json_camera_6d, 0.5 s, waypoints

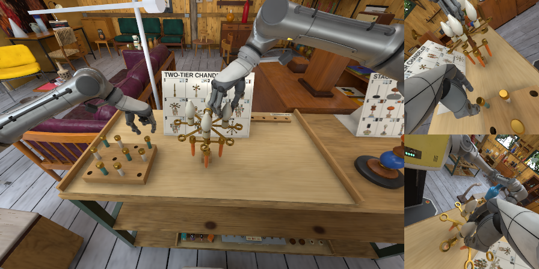R 75 -76 486, 0 74 67, -91 27 -30, 24, tips 15 30 133, 26 74 135, 7 68 134, -11 43 67. L -222 -14 601, 0 74 68, -98 14 -16, 21, tips 14 -25 135, 16 -78 136, 7 -47 80, -11 -44 71. Base. Camera 1333, 0 -74 -68
{"right": {"position": [0.075, -0.076, 0.486], "rotation": [0.406, 0.615, -0.676, -0.914, 0.272, -0.302], "gripper": 0.024, "thumb": [0.015, 0.030, 0.133], "index": [0.026, 0.074, 0.135], "middle": [0.007, 0.068, 0.134], "ring": [-0.011, 0.043, 0.067]}, "left": {"position": [-0.222, -0.014, 0.601], "rotation": [0.216, 0.660, -0.720, -0.976, 0.144, -0.160], "gripper": 0.021, "thumb": [0.014, -0.025, 0.135], "index": [0.016, -0.078, 0.136], "middle": [0.007, -0.047, 0.080], "ring": [-0.011, -0.044, 0.071]}, "base": [0.000, 0.000, 0.000]}

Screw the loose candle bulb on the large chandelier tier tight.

{"right": {"position": [0.081, -0.075, 0.486], "rotation": [-0.547, 0.564, -0.619, -0.837, -0.367, 0.406], "gripper": 0.007, "thumb": [0.017, 0.059, 0.123], "index": [0.023, 0.057, 0.130], "middle": [0.006, 0.057, 0.130], "ring": [-0.011, 0.045, 0.061]}, "left": {"position": [-0.222, -0.014, 0.600], "rotation": [0.203, 0.660, -0.724, -0.979, 0.134, -0.153], "gripper": 0.021, "thumb": [0.014, -0.025, 0.135], "index": [0.017, -0.078, 0.136], "middle": [0.007, -0.047, 0.079], "ring": [-0.011, -0.045, 0.070]}, "base": [0.000, 0.000, 0.000]}
